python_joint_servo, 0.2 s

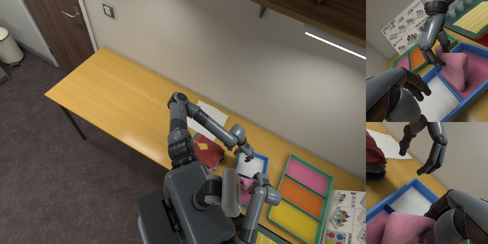R joints 14 18 -36 113 27 -69 -4, 505 5 928, 5 7 -100, 62 78 9, 5, tips 17 36 123, 24 57 124, 6 58 124, -13 52 121. L joints 31 78 -52 130 62 -42 13, 486 162 971, 0 0 -100, -65 76 0, 55, tips 16 -11 124, 27 -82 125, 6 -83 125, -16 -83 121. Torso joints 741. Base. Camera -136 -53 2115, 29 42 -86, 91 -40 11
right.servo_j([0.236, 0.315, -0.630, 1.976, 0.473, -1.210, -0.070])
right.gripper.move(0.005)
right.move_thumb(0.017, 0.036, 0.123)
right.move_index(0.024, 0.057, 0.124)
right.move_middle(0.006, 0.058, 0.124)
right.move_ring(-0.013, 0.052, 0.121)
left.servo_j([0.546, 1.360, -0.910, 2.265, 1.076, -0.738, 0.220])
left.gripper.move(0.055)
left.move_thumb(0.016, -0.011, 0.124)
left.move_index(0.027, -0.082, 0.125)
left.move_middle(0.006, -0.083, 0.125)
left.move_ring(-0.016, -0.083, 0.121)
torso.move(0.741)
base.move(0.000, 0.000, 0.000)

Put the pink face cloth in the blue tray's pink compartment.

right.servo_j([0.176, 0.333, -0.622, 2.004, 0.471, -1.129, -0.102])
right.gripper.move(0.000)
right.move_thumb(0.023, 0.073, 0.104)
right.move_index(0.022, 0.036, 0.114)
right.move_middle(0.006, 0.047, 0.119)
right.move_ring(-0.013, 0.051, 0.120)
left.move_thumb(0.017, -0.011, 0.124)
left.move_middle(0.006, -0.082, 0.125)
left.move_ring(-0.016, -0.082, 0.121)
